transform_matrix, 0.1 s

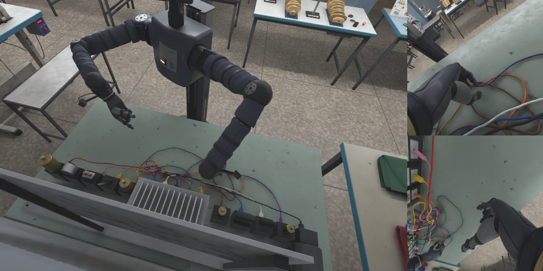R 450 94 149, -24 91 -34, 9 -33 -94, 71, tips 15 -12 123, 15 104 124, 6 43 74, -10 41 66, -22 40 59. L 311 529 31, -6 16 -98, 92 38 0, 7, tips 15 -31 124, 15 -62 125, 7 -44 74, -10 -40 66, -22 -39 59. Base. Camera 684 677 862, -46 -34 -82, -65 76 5
right matrix: 0.967 0.085 -0.239 0.450 0.254 -0.333 0.908 0.094 -0.002 -0.939 -0.344 0.149; gripper: 0.071; thumb: 0.015 -0.012 0.123; index: 0.015 0.104 0.124; middle: 0.006 0.043 0.074; ring: -0.010 0.041 0.066; little: -0.022 0.040 0.059
left matrix: -0.376 0.925 -0.063 0.311 0.911 0.381 0.161 0.529 0.173 0.003 -0.985 0.031; gripper: 0.007; thumb: 0.015 -0.031 0.124; index: 0.015 -0.062 0.125; middle: 0.007 -0.044 0.074; ring: -0.010 -0.040 0.066; little: -0.022 -0.039 0.059
base: 0.000 0.000 0.000

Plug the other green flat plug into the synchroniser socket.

right matrix: 0.967 0.086 -0.239 0.450 0.254 -0.333 0.908 0.093 -0.002 -0.939 -0.343 0.149; index: 0.016 0.106 0.124; middle: 0.006 0.044 0.074
left matrix: -0.368 0.928 -0.062 0.312 0.914 0.373 0.161 0.524 0.173 0.003 -0.985 0.044; thumb: 0.015 -0.032 0.124; index: 0.015 -0.063 0.125
